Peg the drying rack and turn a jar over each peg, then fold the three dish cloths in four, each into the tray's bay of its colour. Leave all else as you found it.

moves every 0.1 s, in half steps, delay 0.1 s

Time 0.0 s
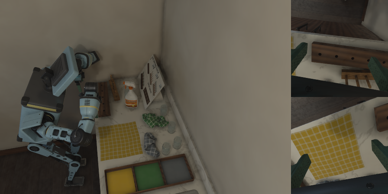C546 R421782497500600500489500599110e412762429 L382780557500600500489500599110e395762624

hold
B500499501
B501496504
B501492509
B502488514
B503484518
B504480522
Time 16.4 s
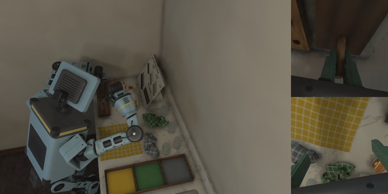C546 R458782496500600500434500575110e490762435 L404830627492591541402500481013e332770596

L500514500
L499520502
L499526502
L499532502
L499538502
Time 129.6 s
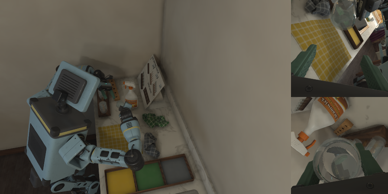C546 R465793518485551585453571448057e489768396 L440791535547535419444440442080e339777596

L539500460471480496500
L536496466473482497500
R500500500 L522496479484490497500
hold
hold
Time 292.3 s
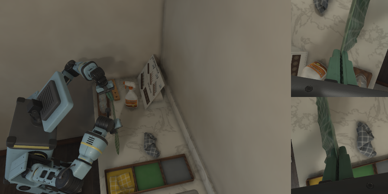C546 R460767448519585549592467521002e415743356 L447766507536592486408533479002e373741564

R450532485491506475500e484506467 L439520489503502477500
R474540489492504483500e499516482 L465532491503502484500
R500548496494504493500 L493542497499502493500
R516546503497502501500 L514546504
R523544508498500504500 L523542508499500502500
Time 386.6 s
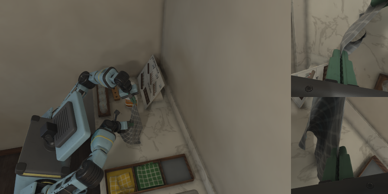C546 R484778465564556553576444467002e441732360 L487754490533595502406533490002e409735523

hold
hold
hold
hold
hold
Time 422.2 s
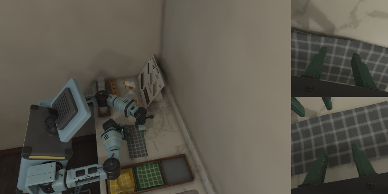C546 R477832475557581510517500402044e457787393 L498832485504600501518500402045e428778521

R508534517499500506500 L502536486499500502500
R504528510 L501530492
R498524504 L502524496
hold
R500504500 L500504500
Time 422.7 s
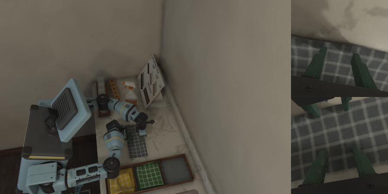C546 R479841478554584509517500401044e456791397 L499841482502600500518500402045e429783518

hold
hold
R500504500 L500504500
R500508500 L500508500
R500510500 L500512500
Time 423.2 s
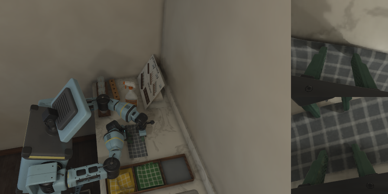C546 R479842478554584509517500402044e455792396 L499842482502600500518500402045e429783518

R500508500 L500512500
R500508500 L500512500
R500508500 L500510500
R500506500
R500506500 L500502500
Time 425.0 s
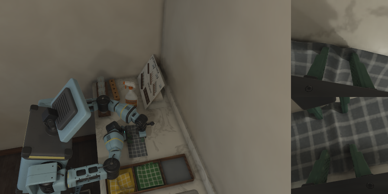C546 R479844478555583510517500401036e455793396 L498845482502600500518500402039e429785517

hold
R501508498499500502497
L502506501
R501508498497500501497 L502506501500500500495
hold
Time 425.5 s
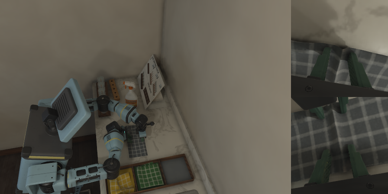C546 R479844478554583510517500401031e455793396 L498845482502600500518500402033e429785517

R500508500499500502497
hold
R501508498
hold
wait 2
R501508498499500502505
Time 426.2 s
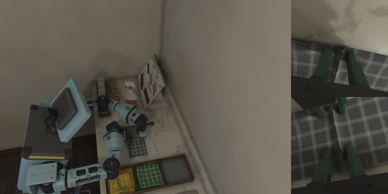C546 R478844478554584509517500401026e455793396 L498845482502600500518500402028e429785517

hold
R501508498499500502497
hold
hold
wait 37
R500508500498500499494 L500506500500500500494
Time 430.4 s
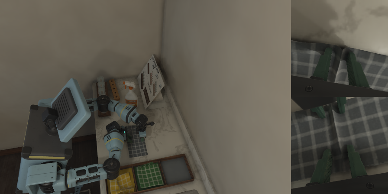C546 R478844478554584510517500401028e455793396 L498845482502600500518500402028e429785517

hold
R500508500499500502500
hold
R501508498499500502494 L502506501500500500495
hold
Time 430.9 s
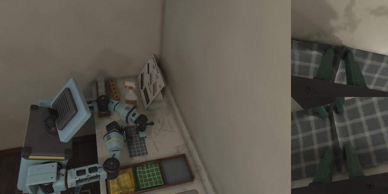C546 R478844478554583509517500401017e455793397 L498845482502600500518500402017e429785517

L500506500500500500497
hold
R502508501499500502494 L502506501500500500497
hold
L500504500500500500497
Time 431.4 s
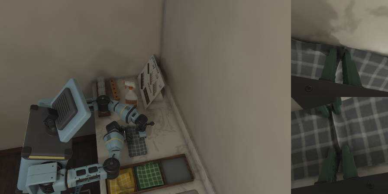C546 R478844478554584509517500401011e455793397 L498845482502600500518500402012e429785517

hold
R501506498500500500497 L502504501500500500497
R501506498500500500497
R501506498499500502497 L502506501500500500503
hold
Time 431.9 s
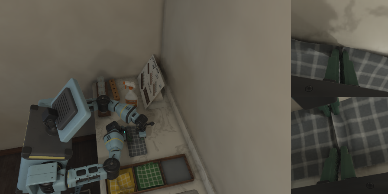C546 R478844478554583509517500401002e455793396 L498845482502600500518500402005e429785517

R502506501 L501504503500500500495
hold
hold
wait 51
R500496500 L502496501
R500484500 L502486501
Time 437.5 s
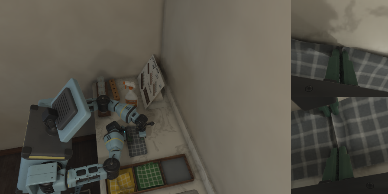C546 R479843478554584509517500401002e455793397 L498845482502600500518500402004e429785518

R500476500 L503476499
R500474500e502478501 L501474498
R500476500 L500476500
R500478500 L500478500
R500488500 L500488500
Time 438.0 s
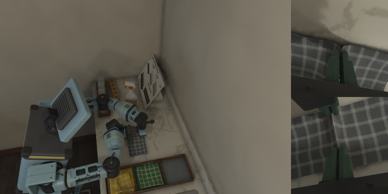C546 R479837478554584509517500401002e456789396 L499839482502600500518500402004e429782518

R500494500
hold
hold
R500484500 L500486500
R500470500 L500470500
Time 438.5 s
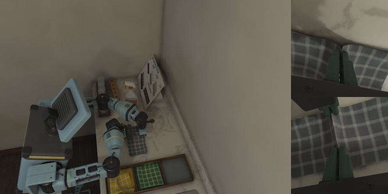C546 R479836478554584509517500401002e456788396 L499838482502600500518500402004e429781518

R500462500 L500462500
R500464500 L499464502
R500464500 L500464500
R500468500 L501466498
R499480502 L501478498
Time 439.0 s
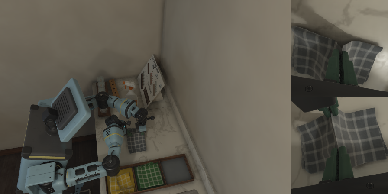C546 R479826478554584509517500401002e456783396 L499828482502600500518500402004e429777517

hold
R500500500
hold
R501494498 L500496500
R500468496500496500500 L501468498500498500500
R501440494501494498500 L503440499500496500500
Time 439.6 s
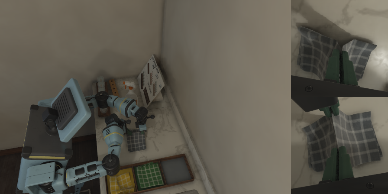C546 R479823478554584509517500401002e456782397 L499825482502600500518500402004e429775517

R501432494501492498500 L501430498500492500500
R502438494498490499500 L500438500501490498500
R504446495498488499500 L501448503501488498500
R504456495501488498500 L501456503501486498500
R503468493502484496500 L501464503501484498500
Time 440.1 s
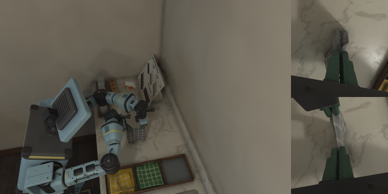C546 R479806477554583514526499404002e456773393 L499808482503600501527500404004e429767514

R505476489502480496500 L501470503500482496500
R510480487500476496500 L502476505500476496500
R514482487500474496500 L505478509501472494500
R516486487501470494500 L506480507501470494500
R517488486499466491500 L506482507501466494500
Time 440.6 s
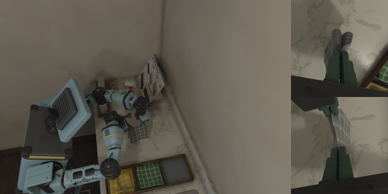C546 R482800474553581526546498411002e458771385 L500801483508600502547498412004e428763514

R521488487499464491500 L508482506499464491500
R522488490499464491500 L508484506498464490500
R524492491498464490500 L508488508498464490500
R526494489498464490500 L508490508498464490500
R528494490498466490500 L508490506498466490500
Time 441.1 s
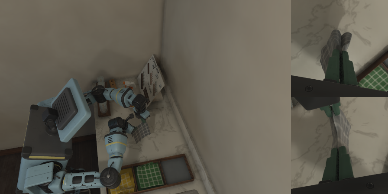C546 R488797470548577542573492432002e459773373 L502797485515599504573492432004e427760516

R528494490498468490500 L510492507497468488500
R529496493496470490500 L510494507497470488500
R530498495497472488500e498500480 L513494505496472490500
R530498495497472488500e498500484 L515494504497474488500
R535496495497474488500 L515496504497474488500
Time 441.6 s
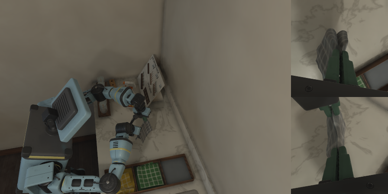C546 R496796469542574553588481456002e459775366 L505794486524597507588482456004e426759518

R538498497495474487500 L519498506495474487500
R539498499496474485500 L523498508496474485500
R543498501496474485500 L525498507496474485500
R545498502494476484500 L527498503494474484500
R547496503494476484500 L529498504494476484500
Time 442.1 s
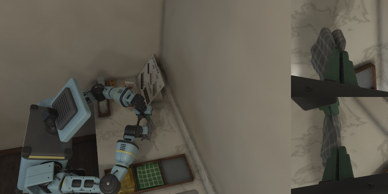C546 R507795468538571560593468479002e459777366 L511794488534593510593468479004e426759518

R547496503494476482500 L532500507493478482500
R548496505493478482500 L534500506493478482500
R551496507493478482500 L534500506493478482500
R553496508493478482500 L537502505493478482500
R554496506491480481500 L539504506491478481500
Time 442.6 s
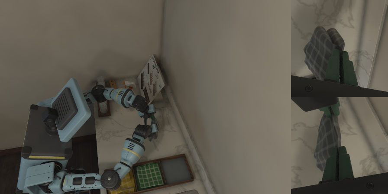C546 R520794469535569563588453502002e459777372 L520794490547588512588453502004e426760517

R554494506492480479500 L543504507492480479500
R551494507493482480500 L542502509493482482500
R531500504495490487500 L526500505495488487500
R510500502498496495500 L508500501
hold
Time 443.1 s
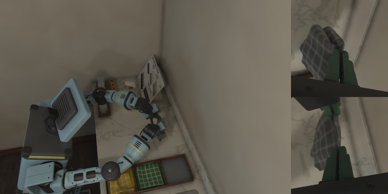C546 R532794471536568564579441517002e458776384 L529794491557581515579441518004e428763513

hold
hold
hold
hold
hold
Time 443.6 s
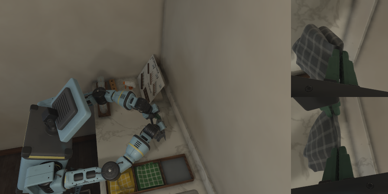C546 R532794471536568564579441518002e458776384 L529794491557581515579441518004e428763514

hold
hold
hold
hold
hold
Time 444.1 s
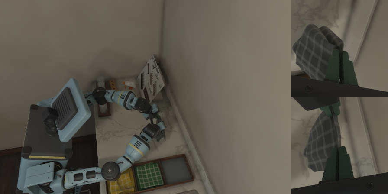C546 R532794471536568564579441517002e458776384 L529794491557581515579441518004e428763514

hold
hold
hold
hold
hold
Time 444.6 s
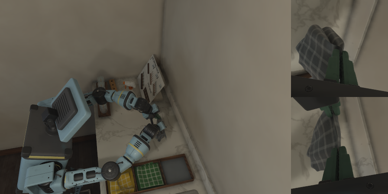C546 R532794471536568564579441517002e458776384 L529794491557581515579441518004e428763514

hold
hold
hold
hold
hold
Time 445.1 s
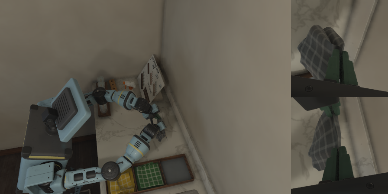C546 R532794471536568564579441517002e458776384 L529794491557581515579441518004e428763514

hold
hold
hold
hold
hold
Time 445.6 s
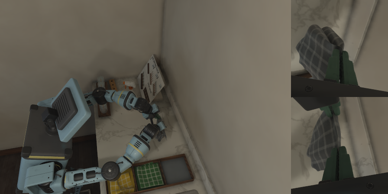C546 R532794471536568564579441517002e458776384 L529794491557581515579441518004e428763514

hold
hold
hold
hold
hold
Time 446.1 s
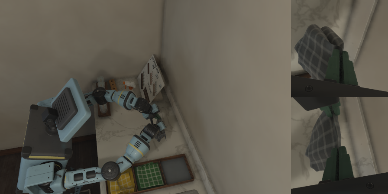C546 R532794471536568564579441517002e458776384 L529794491557581515579441518004e428763514

hold
hold
hold
hold
hold
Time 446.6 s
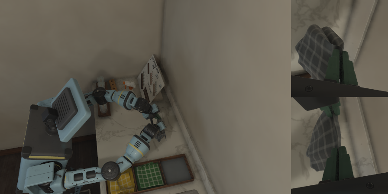C546 R532794471536568564579441517002e458776384 L529794491557581515579441518004e428763514

hold
hold
hold
hold
R484506497498500510500 L483502495498500510500
R467510495494500519500 L465504491496500520500
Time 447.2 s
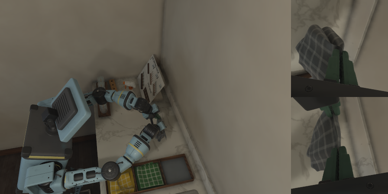C546 R532794471536568564579441517002e458776384 L529794491557581515579441518004e428763514

R461512494495500522500 L458504491495500522500
R461514494495500522500 L457504493495500522500
R462516492495500522500 L459504493494500524500
R461514494494500524500 L460502492494500524500
R462516492494500524500 L458504491496500524500
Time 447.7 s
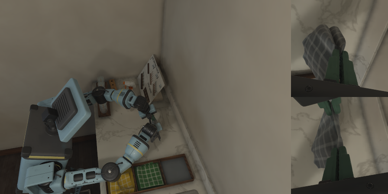C546 R522797470522576561589458520002e458776382 L518796489540591511589458520004e427761514

R461516494495500522500 L458506491497498523500
R462516492495500522500 L460506492495498522500
R464516493495500522520 L464504493495500522500
R478512495496500514500 L479502498496500514500
R493510497498498506540 L494502499
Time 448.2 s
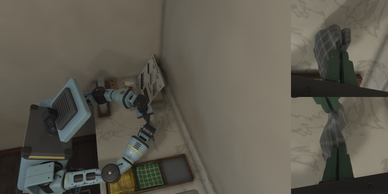C546 R511801468506582557595479521002e459777381 L507797486521598507595478521004e427761513

R500506500499498502530 L500500500499500502500
R499506502500500500500 L500500500
hold
hold
hold
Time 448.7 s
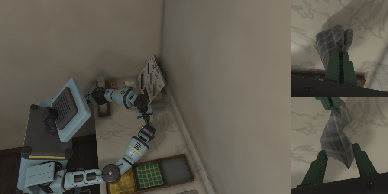C546 R510803467504583556596481521046e459778381 L507797486518598506596481521004e428761513

hold
hold
hold
hold
hold
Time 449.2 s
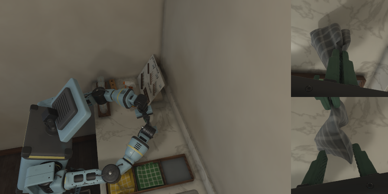C546 R511803467504582556596481521046e459778381 L507797486518598506596481521004e428761513

hold
hold
hold
hold
hold
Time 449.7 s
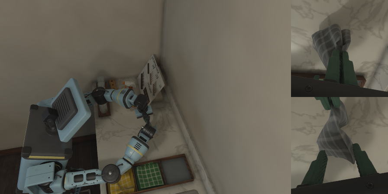C546 R511803467504582556596481521046e459778381 L507797486518598506596481521004e428761513

hold
hold
hold
hold
hold
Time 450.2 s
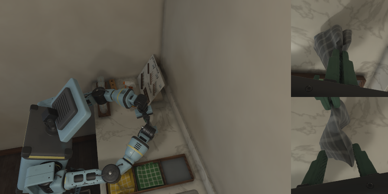C546 R511803467504582556596481521046e459778381 L507797486518598506596481521004e428761513

hold
hold
R506502502500500504508
R509502504499500506516
R511500505499500508500
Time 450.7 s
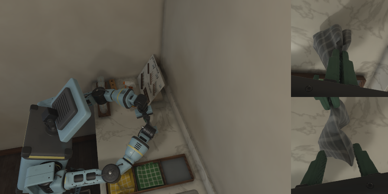C546 R511803468503582556596482521055e459778382 L507797486518598506596481521004e428761513

R508502506497500507500
R504508506498500506500
R499516506498500504500
R499522506498500504500
R499522506500500504500
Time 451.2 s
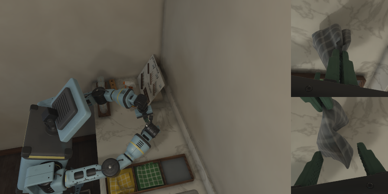C546 R513805469498583555597488522062e458777389 L507797486518598506596481521004e428761513

R499520506
R501518507499500502500
R502512505
hold
hold
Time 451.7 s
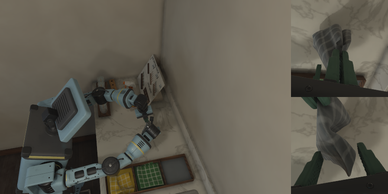C546 R513810471495584555597491522062e457779392 L507797486518598506596481521004e428761513

hold
hold
hold
hold
hold
hold
